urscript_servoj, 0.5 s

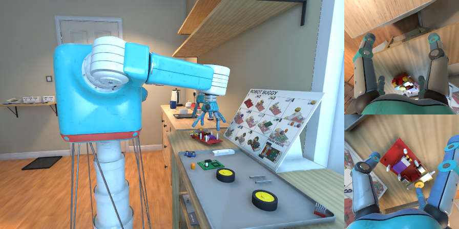R joints 84 12 -70 66 81 -89 -32, 484 30 897, 0 0 -100, -19 98 0, 109, tips 0 -63 124, 97 0 108, 0 60 124, -96 0 108. L joints 76 49 -70 77 -93 87 58, 551 258 913, 0 0 -100, 96 27 0, 126, tips 0 73 123, 72 0 123, 0 -73 123, -72 0 123. Torso joints 431. Base. Camera 63 -761 1111, 27 95 -17, 96 -27 -1
servoj([1.4703, 0.2044, -1.2249, 1.1466, 1.4073, -1.5579, -0.5512]) # right
rq_move(34) # right
set_thumb([0.000, -0.063, 0.124]) # right
set_index([0.097, 0.000, 0.108]) # right
set_middle([0.000, 0.060, 0.124]) # right
set_ring([-0.096, 0.000, 0.108]) # right
servoj([1.3325, 0.8614, -1.2141, 1.3436, -1.6146, 1.5196, 1.0173]) # left
rq_move(0) # left
set_thumb([0.000, 0.073, 0.123]) # left
set_index([0.072, 0.000, 0.123]) # left
set_middle([0.000, -0.073, 0.123]) # left
set_ring([-0.072, 0.000, 0.123]) # left
set_torso([0.431])
set_base([0.000, 0.000, 0.0000])

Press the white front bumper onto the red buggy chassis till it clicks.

servoj([1.4421, 0.2955, -1.2267, 1.2696, 1.4125, -1.5635, -0.7327]) # right
rq_move(39) # right
set_thumb([0.000, -0.061, 0.123]) # right
set_middle([0.000, 0.060, 0.123]) # right
set_ring([-0.097, 0.000, 0.108]) # right
set_ring([-0.073, 0.000, 0.123]) # left
set_base([0.000, 0.000, 0.0004])
